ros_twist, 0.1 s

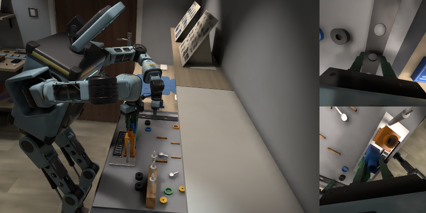R 387 -33 148, 0 0 -100, -57 -82 0, 36. L 436 307 23, 1 -1 -100, -18 98 -1, 47. Base. Camera 692 -1065 831, -15 87 -47, 97 21 8

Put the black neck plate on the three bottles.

right_twist: {linear: {x: -0.003, y: -0.001, z: 0.020}, angular: {x: 0.00, y: 0.00, z: 0.00}}
right_gripper: {position: 0.036}
left_twist: {linear: {x: 0.000, y: 0.000, z: 0.000}, angular: {x: 0.00, y: 0.00, z: 0.00}}
left_gripper: {position: 0.038}
cmd_vel: {linear: {x: 0.000, y: 0.000}, angular: {z: 0.00}}
